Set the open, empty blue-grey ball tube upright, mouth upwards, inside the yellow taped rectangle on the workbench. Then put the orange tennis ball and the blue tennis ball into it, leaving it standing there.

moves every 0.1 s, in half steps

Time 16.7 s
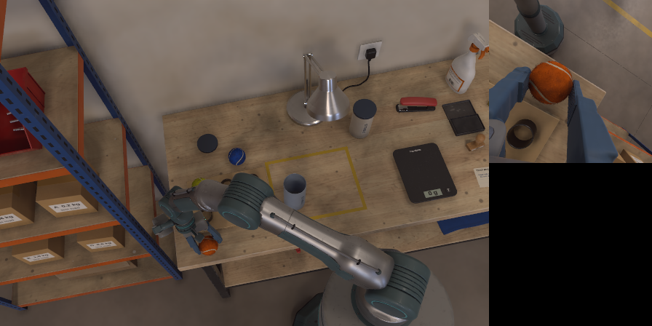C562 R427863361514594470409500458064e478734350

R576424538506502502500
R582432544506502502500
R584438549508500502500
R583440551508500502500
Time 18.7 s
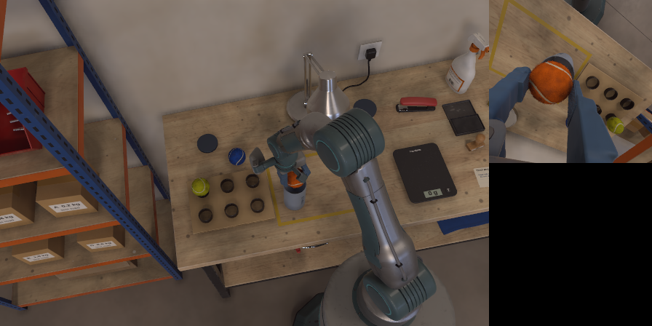C562 R501830405500600500409501458064e530688358

R505508490500500502500
R507518484
R509526484
R505528490
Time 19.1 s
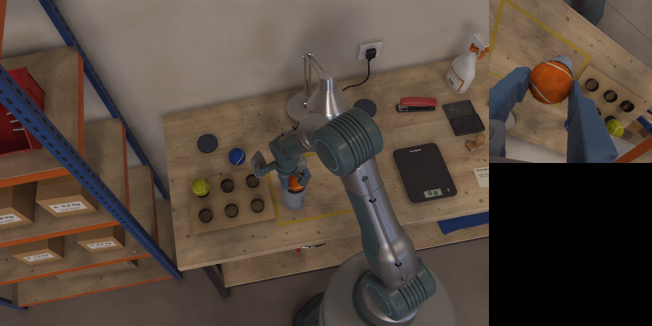C562 R501834403500600500409500458064e529689359

R502528496
R500526498500500500526
R502516498
hold
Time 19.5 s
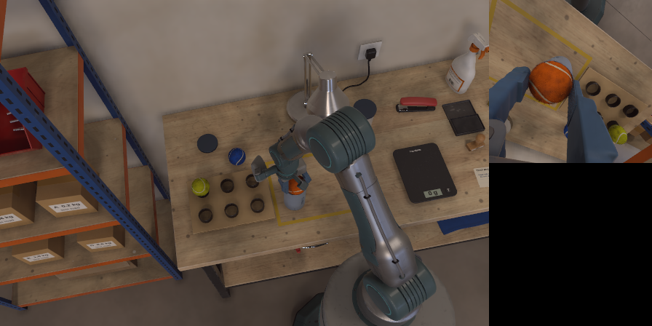C562 R501840402500600500409500458072e527692362

hold
hold
hold
hold
